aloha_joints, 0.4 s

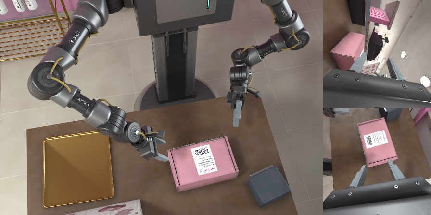R joints 94 41 -123 104 -28 6 -118, 528 -171 996, 11 54 -83, 99 -3 11, 60. L joints 15 35 -90 109 67 -8 -70, 445 135 954, 94 -34 0, 0 0 100, 60. Torso joints 865. Base. Camera 1062 -228 2391, -45 5 -89, 19 98 -4
[0.259, 0.604, -1.572, 1.906, 1.170, -0.144, -1.228, 0.55, 1.637, 0.716, -2.142, 1.822, -0.484, 0.099, -2.067, 0.54, 0.865, 0.000, 0.000, 0.000]

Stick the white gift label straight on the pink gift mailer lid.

done
